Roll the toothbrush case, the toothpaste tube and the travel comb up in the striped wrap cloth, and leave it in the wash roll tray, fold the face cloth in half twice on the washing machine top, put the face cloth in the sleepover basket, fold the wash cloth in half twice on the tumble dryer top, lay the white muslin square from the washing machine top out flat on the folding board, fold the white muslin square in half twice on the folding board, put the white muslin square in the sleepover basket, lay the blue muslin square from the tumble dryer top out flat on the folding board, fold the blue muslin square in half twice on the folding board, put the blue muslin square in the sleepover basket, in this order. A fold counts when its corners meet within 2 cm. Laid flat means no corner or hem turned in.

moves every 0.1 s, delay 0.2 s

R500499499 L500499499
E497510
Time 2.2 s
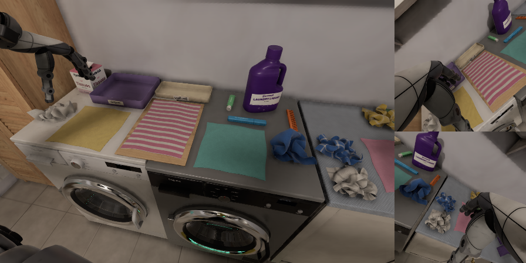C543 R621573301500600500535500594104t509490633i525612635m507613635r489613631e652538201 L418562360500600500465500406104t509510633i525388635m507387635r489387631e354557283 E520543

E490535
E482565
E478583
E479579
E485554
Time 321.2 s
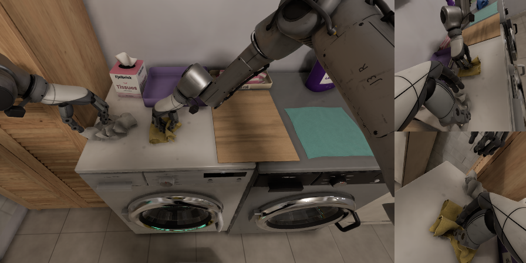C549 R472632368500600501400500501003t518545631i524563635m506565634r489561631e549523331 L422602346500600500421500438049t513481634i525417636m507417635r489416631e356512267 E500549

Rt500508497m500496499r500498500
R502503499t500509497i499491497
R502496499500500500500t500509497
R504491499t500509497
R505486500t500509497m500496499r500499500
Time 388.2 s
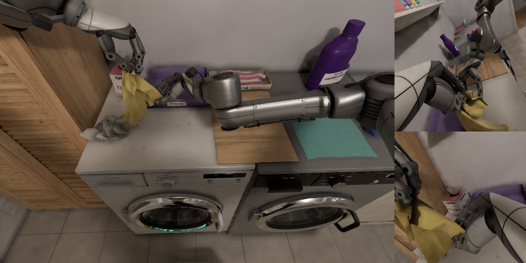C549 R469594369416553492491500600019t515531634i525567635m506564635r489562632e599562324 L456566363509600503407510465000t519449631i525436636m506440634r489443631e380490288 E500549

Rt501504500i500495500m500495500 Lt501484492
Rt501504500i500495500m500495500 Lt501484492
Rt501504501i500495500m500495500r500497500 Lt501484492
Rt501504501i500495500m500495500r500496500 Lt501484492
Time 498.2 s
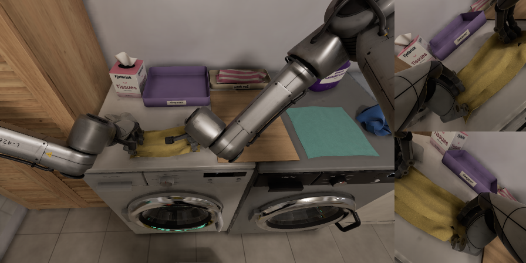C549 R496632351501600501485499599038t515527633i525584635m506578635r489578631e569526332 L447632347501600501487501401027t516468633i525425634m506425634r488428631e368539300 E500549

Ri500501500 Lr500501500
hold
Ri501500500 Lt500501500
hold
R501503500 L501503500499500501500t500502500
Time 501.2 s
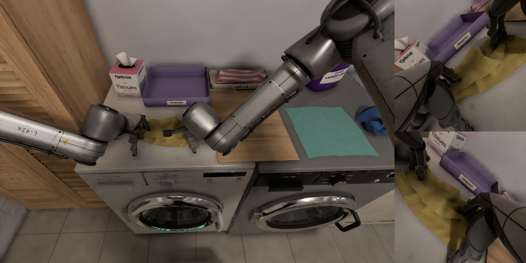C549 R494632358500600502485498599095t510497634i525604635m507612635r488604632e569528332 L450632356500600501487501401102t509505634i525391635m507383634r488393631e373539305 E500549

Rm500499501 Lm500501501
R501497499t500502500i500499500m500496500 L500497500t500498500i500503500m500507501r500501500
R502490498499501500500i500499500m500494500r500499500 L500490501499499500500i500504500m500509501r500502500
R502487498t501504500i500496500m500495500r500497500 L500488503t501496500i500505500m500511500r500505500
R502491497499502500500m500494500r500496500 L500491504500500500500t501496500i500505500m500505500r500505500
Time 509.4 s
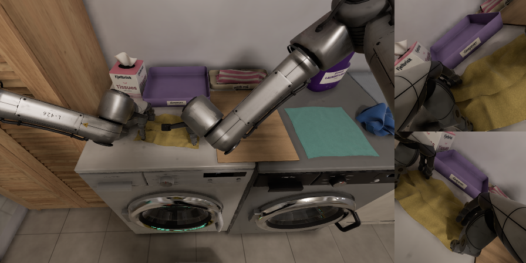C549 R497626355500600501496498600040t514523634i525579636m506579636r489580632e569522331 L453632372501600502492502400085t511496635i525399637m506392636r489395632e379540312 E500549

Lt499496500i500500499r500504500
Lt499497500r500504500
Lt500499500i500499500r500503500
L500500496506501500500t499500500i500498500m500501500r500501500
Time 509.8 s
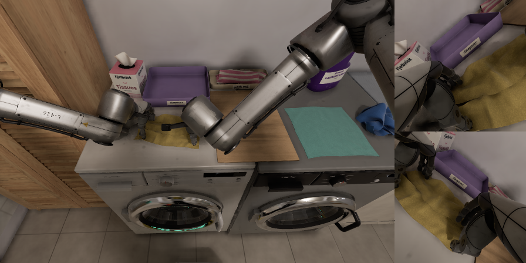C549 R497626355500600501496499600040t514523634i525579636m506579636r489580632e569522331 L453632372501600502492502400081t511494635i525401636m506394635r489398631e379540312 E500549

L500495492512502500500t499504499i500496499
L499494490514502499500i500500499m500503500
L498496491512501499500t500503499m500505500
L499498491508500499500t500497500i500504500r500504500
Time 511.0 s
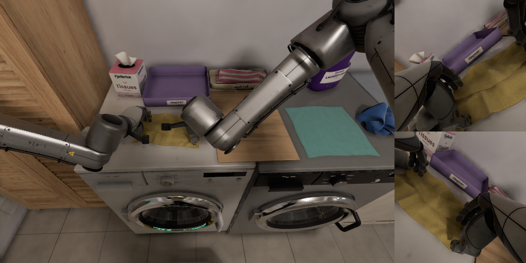C549 R497625355500600501496499600040t514523634i525579636m506579636r489580632e569522331 L452629365502596528490528404061t513486634i525409636m506409636r489410631e372548305 E500549

R501504497500501500500t500501500i500498500r500499500 L499503495497500500500m500505500
R501507497500502500500t500502500i500498500r500498500 L500503497494500501500t500498500i500507500m501505500r500505500
R501507497500502500500t500505500i500497500m500498500r500499500 L500503499490500501500t500498500m501505500r500505500
R501507497500502500500t500501500i500501500m500500501r500499500 L500504500486500502500t500498501i500505500m500505500r500505500
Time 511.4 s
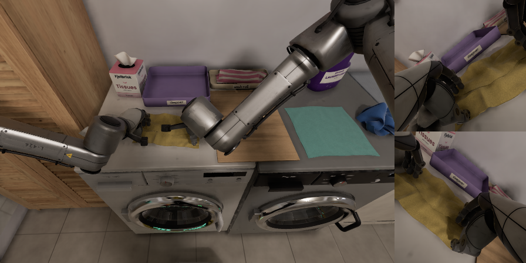C549 R497627355500600501497499600036t514524634i525576635m506577635r489578632e569522331 L451630363502597525490525404044t514478634i525417636m506419636r489417631e371549304 E500549

R500506497500502500500i500501500 L500504502483500502500t500499501i500504500r500505500
R500504497 L501503502487500501500t499501501i500502500r500505500
L501501500494500501500t500496499i500505499m500504499r500507500
Lt500494499i500505499r500507500
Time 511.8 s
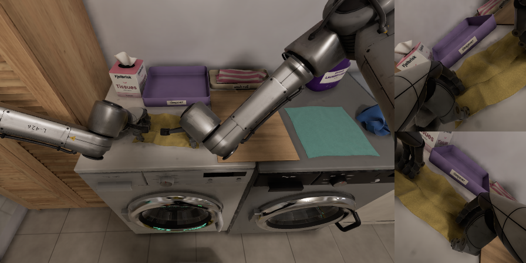C549 R497630354500600501500499600034t515526634i525576636m506576636r489577632e568526332 L451631363500600504490504401034t515474634i525423636m506424636r489423631e374542307 E500549

Lt500496499i500504499
R501499499 Li500501500r500503500
L501500499t499502500m500501500
R501501499 L501501499
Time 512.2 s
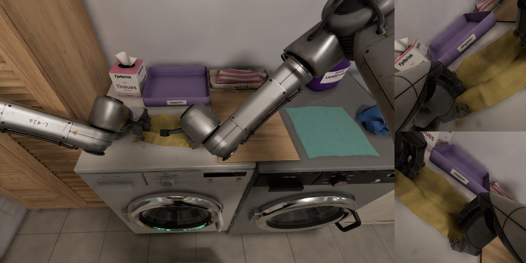C549 R497630353500600501500499600035t514526634i525576636m506577636r489577632e568526332 L451632363500600501490501401026t515470633i525428634m506428635r489431631e375540307 E500549

R501503499 L501503499t499502501r500501500
R501505499 Li500499501
R501505500 Lt499502501
R501504500 L501504499r500501500
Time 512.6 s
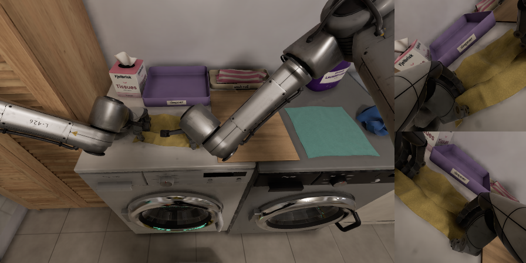C549 R497631354500600501500499600035t514526634i525576636m506577636r489577632e568527332 L451632363500600501490501401026t515471633i524428634m506429635r489432632e375540308 E500549

R501504499 Lt500501500i501500500
L500503499
Ri500501500
Lm500501501
R501503499 Lt500502501
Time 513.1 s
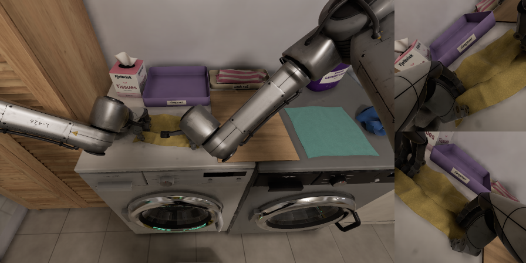C548 R496632354500600501500499600034t514525634i525576635m506576635r489577632e568528333 L451632364500600501490501401026t515471634i525428635m506429635r489433631e375540308 E500549

hold
L501503499r500501500
Lt500501500
Li500500501m500501500
Ri501500500m500499500r500499500
R501503498t500501500i500499500r500496500
R501503497t500506499i500497499m500498499r500494500 Lr500501500
R501502496t501512498i499494499m500497499
R501502496t501518496i499490498m500495499 Lt500499500i500501500
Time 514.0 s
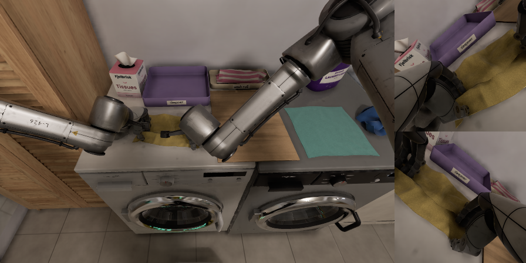C548 R497632354500600501500499600033t515526634i525575635m506575635r489574632e568528332 L451632364500600502490502401025t515471634i525429635m506431635r489434631e375540308 E500549

R501502497t501517495i499491498r500499500 L500502498t500495499i500503499m500502499
R501502497t500512496i499492498m500495499r500497500 L500502496t501490498i499505499m500503499
R501502496t499506498i500495499m500496500 Lt501485496i499508498m500505498
R501502496t499503500r500497500 L501502496t501484496i499509498m500505499
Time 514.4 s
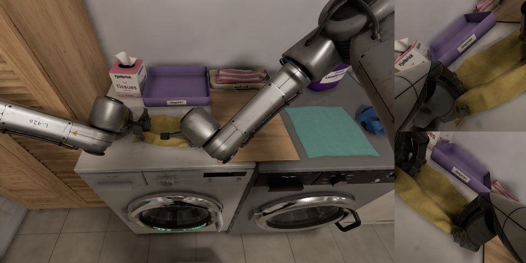C549 R497632352500600501500499600008t518544630i524565633m506570633r489570631e568528332 L451632363500600501490501401021t515469633i525431635m506432635r489435631e375540308 E500549

R501502496t499503500i500498500m500498501r500497500 L501502496t500488496m500504499r500502500
R501502496t499504500i500497500m500498501r500497500 L500502496t500493498i500505499m500503499
R501502496500500500500t499504499i500496499m500498500r500497500 Lt499496499m500503499r500503500
Rt499505499i500494499m500497500r500497500 Lt499497500m500502500
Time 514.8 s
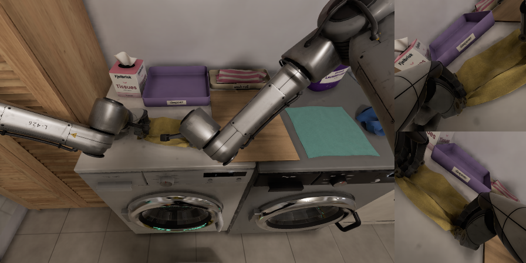C549 R497632352500600502500498600000t518547629i524563633m506565633r489566632e568529332 L451632362500600501489501401000t518453629i524439633m506437633r489436631e375541307 E500549

R501503498t499505498r500497500 Lt499498500r500503500
Rt499505498 Lt499501501i500502500m500501501
Rt499504499r500498500 Lt498503502i500500501m500500501r500502500
Rt499502500i499496500 Lt498505502r500502500
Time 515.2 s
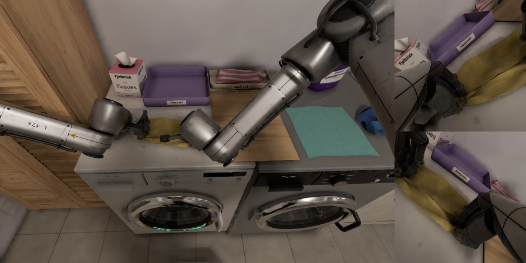C549 R497632351500600502500498600000t518547630i525562633m506562633r489562632e568529333 L451632362500600501489501401000t518453630i524440633m506439633r489439631e374541307 E500549

Rt499501501i499497500m500500501 Lt498505502i500498502
Rt499500501r500499500 Lt499505502m500500501r500502500
Rt499499501i500498500r500498500 Lt499505501
Rt499498501 Lt499504501
Rt499496501i500499500m500500501r500498500 Lr500501500
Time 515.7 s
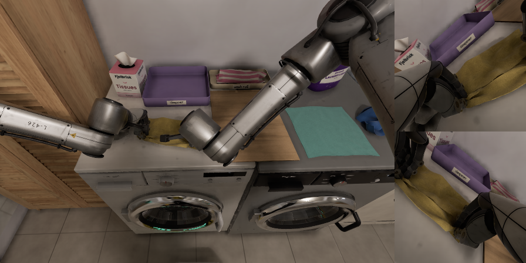C548 R496632351500600502500498600000t518546632i524561634m506562634r489560632e568529333 L451632362500600501489501401002t517457633i524440634m506439635r489442632e374541307 E500549

Rt499496501 Lt499503501
Rt499500500i500499500m500499500 Lt500499500i501500500m500501500
R502503498t500504499i500497499m500499500 Lt500495499i500502500m500502500
Rt500509497i499494498m500497499 L500502499t501490497i499505499m500504499
R501502498t501512495i499492497m500496499 Lt501486495i499507498m500504498r500501500
Rt501512495r500499500 Lt501487495i499507497m500504498
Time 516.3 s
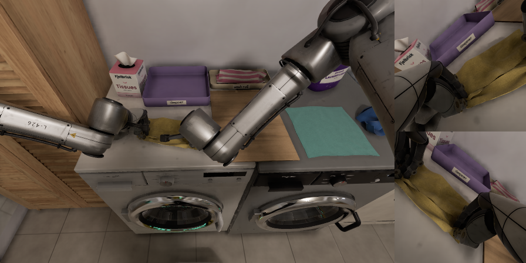C549 R497632351500600502500498600000t518545632i524560634m506561634r489558632e568529333 L451632362500600501489501401000t518456632i524442634m506441635r489443632e374541307 E500549

Rt500512495 Lt501487495m500503499r500502500
Rt500512495i499491497 Lt501487495
Rt500512495 Lt501488495i499508497
Rt500512495m500497499 Lt501488495m500503499
Rt501512495 L501502499t501488495
Rt501512495 Lt501488495
Rt501512495r500499500 Lt500488496
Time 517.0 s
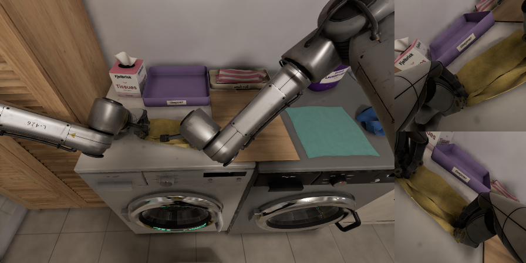C549 R497632351500600502500498600000t518546632i525560634m506559634r489557632e568529332 L451632362500600501489501401000t518453632i525442634m507445634r489445632e374541307 E500549

R501501499t501512495 L500500499t500491497
R502498500t501512495 L501497498t500491497i498507498r500501500
R502494502499499500500t501512495 L501493498500501500500t500490496m500502499
R502491503499498500500t501512495 L501490499t500490496i498509497
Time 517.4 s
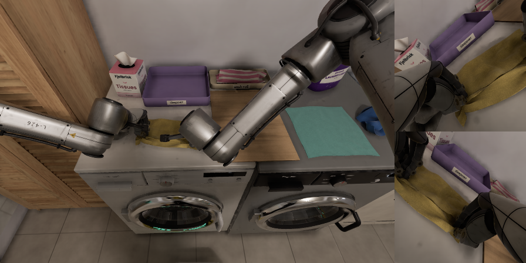C549 R497632351500600502500498600000t518546632i525560634m506559634r489556632e568529332 L451632361500600501489501401000t519450631i525443634m506446633r489445632e374541307 E500549

R502489502t501512495 L501489498500501500500t500490496i498510496r500501500
R502489501500498499500t501512495 L501489498t500490496m499503499
R502489502t501512495 L501490498499500500500t500490496
R500502498500501501500t501512495 L501502499500500500500t500490496
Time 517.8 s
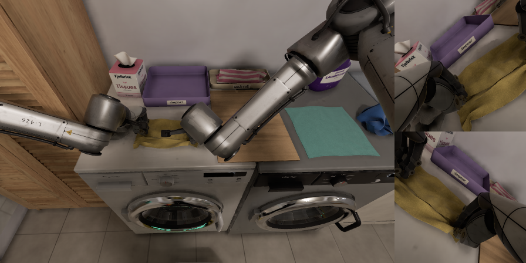C549 R497628352500600501498499600000t518546632i525560634m506559634r489556632e569526331 L451628361500600501488501401000t519450631i525441635m507446633r489447632e374538306 E500549

Rt501512495 Lt500489495i498511496m500502499r500498500
Rt501512495 Lt500489495
Rt501512495 Lt500489495
R502499499t501512495 Lt500489495m500502499
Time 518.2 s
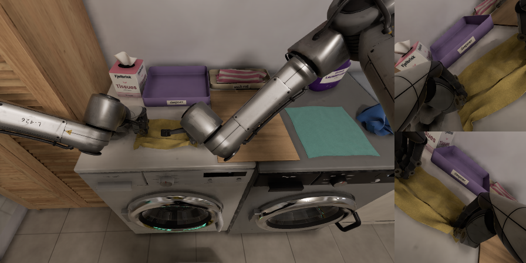C549 R497628352500600501498499600000t518546632i525560634m506559634r489556632e570526331 L451628361500600501488501401000t519450631i524442635m506447633r489446631e373538305 E500549

Rt501512495 L501498498500503500500t500490496i498510496r500499500
Rt501512495 L501495498500510500500t499497499i499506498m500498501r500497500
Rt501512495 L501493497501516500500t498506501i500500499m501494501r500494500
Rt501512495 L502492496501518500500t498512503i500494500m501492501r500492500
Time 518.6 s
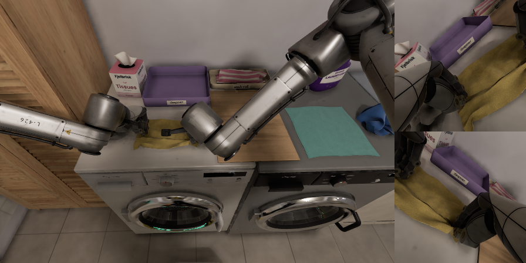C549 R497628352500600501498499600000t518546632i525560634m506559634r489556632e570526331 L451628361500600501485501401000t519450632i524442635m506447633r489445632e373538305 E500549

Rt501512495 L502492496500518500500t498509502i500497500m500494501r500496500
Rt501512495 L502492497500518500500t499508502i500495501m500493501r500495500e498485495
Rt501512495 L502493497500519500500m500496500r500497500
Rt501512495 L502494497500519499500t499505500i500495500m500494500r500494500
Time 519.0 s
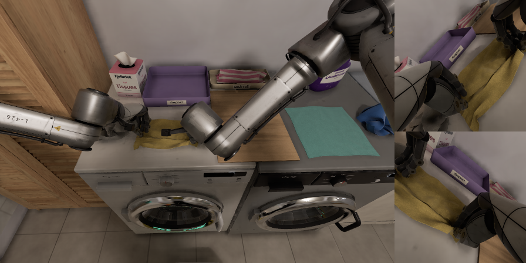C549 R497628352500600501498499600000t518546632i525560634m506559634r489556632e570526331 L452625360500600501460501409006t517461634i524438635m506439635r489437631e370535302 E500549

Rt501512495 L502495497500518499500t500501500i500498500m500499501r500499500
Rt501512495 L502497496500518500500t499504500i500496500m500496501r500497500
Rt501512495 L502499496500518500500t500502500i500498500m500499500r500499500
Rt501512495 L502500496499518500500t499505500i500495500m500495500r500495500
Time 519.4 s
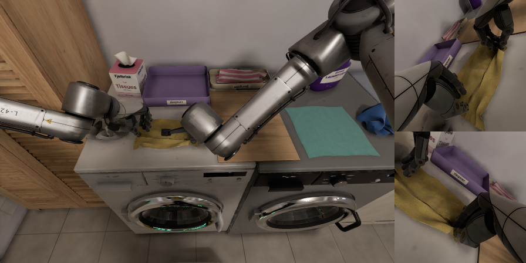C549 R497628352500600501498499600000t518546632i525560634m506559634r489556632e570526331 L452623359501600502436502423015t516465635i524434636m506434636r489433631e370529299 E500549

Rt501512495 L503500496499518500500t500501500i500499500m500499500r500499500
Rt501512495 L503500496500518499500t499503500i500497500m500496500r500496500
Rt501512495 L502500496500518499500t500501500i500499500m500499500r500499500
Rt501512495 L502500496500518500500t499505500i500495500m500495500r500495500
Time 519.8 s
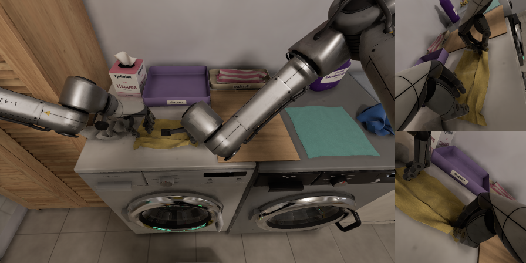C549 R497628352500600501498499600000t518546632i525560634m506559634r489556632e570526331 L453623357501600501418502443022t515469635i524430636m506430636r489430631e373522301 E500549

Rt501512495 L503499497500519500500t500501500i500499500m500499500r500499500
Rt501512495 L502500497500518500500t499504500i500496500m500496500r500496500
Rt501512495 L502500496500518500500t500501500i500499500m500499500r500499500
Rt501512495 L502500496500518500500t499504500i500496500m500496500r500496500e523492515
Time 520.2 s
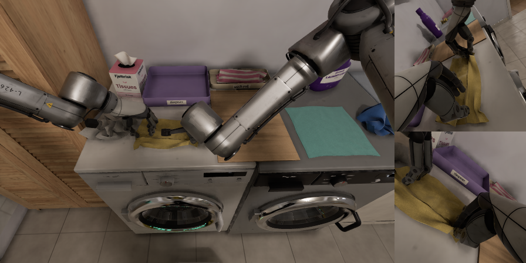C549 R497628352500600501498499600000t518546632i525560634m506559634r489556632e570526331 L454624356503600501406503467029t515472635i524427636m506427636r489426631e381514306 E500549

Rt501512495 L502503496500516500500t500501500i500499500m500499500r500499500e515502513
Rt501512495 L502512496499512501500t499504500i500497500m500497500r500497500e506515511
Rt501512495 L502516496499507501500
Rt501512495 L501510497
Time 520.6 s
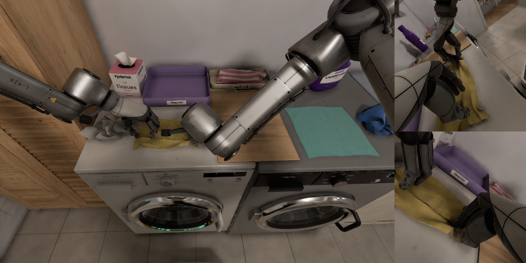C549 R497628352500600501498499600000t518546632i525560634m506559634r489556632e570526331 L454625355503600501400503491035t514474635i524424636m507423636r489423632e388511310 E500549

Rt501512495 L501502498
R501499498t501512495
Rt501512495
Rt501512495
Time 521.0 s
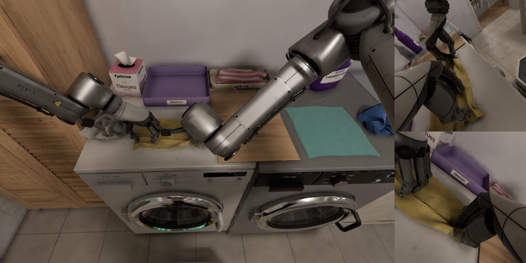C549 R497628352500600501498499600000t518546632i525560634m506559634r489556632e570526331 L455629354503600500400503495039t514477635i525422636m507422636r489421632e388515312 E500549

Rt501512495 Lt500499500
Rt501512495 L501501498t500501500i500499500m500499500r500499500
Rt501512495 L501503497500500501500e499506502
Rt501512495 L500503497
Rt501512495
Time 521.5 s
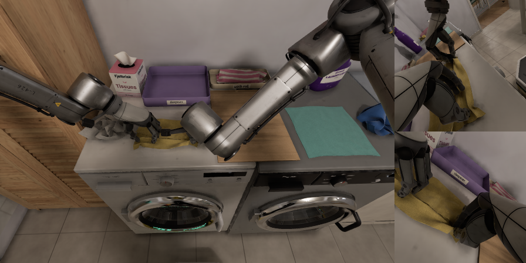C549 R497628352500600501498499600000t518546632i525560634m506559634r489556632e570526331 L455629354503600500400503495040t514477635i525421636m507421636r489421632e388515312 E500549

Rt501512495 L501499499
Rt501512495 Lm500499500
Rt501512495
Rt501512495
Rt501512495
Rt501512495 L501500499
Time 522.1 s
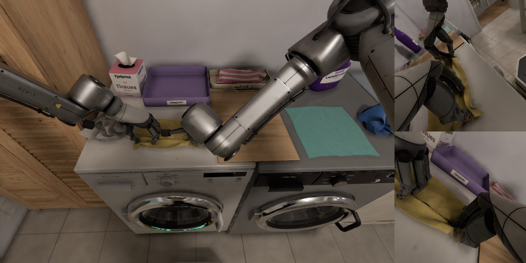C549 R497628352500600501498499600000t518546632i525560634m506559634r489556632e570526331 L454630353502600500400502495041t514478635i525421636m507420636r489420632e387517312 E500549

Rt501512495 L501502499
Rt501512495 L501503499
Rt501512495 L501503499
Rt501512495 L501503499
Rt501512495 L500504499
